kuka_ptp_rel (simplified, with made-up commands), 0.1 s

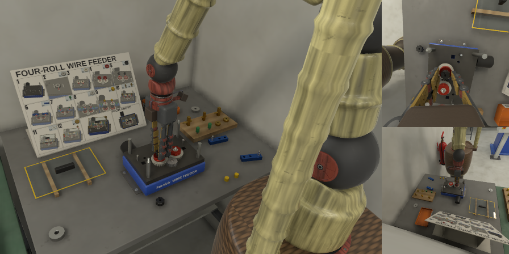R joints -16 11 40 101 0 28 -90, 489 136 116, 0 0 -100, 96 28 0, 33. Torso joints 281. Base. Camera -198 441 726, 71 -42 -57, -46 -88 8

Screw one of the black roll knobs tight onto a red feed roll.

PTP_REL {A1 0.02, A2 -0.07, A3 0.08, A4 0.02, A5 0.15, A6 -0.17, A7 -11.78}
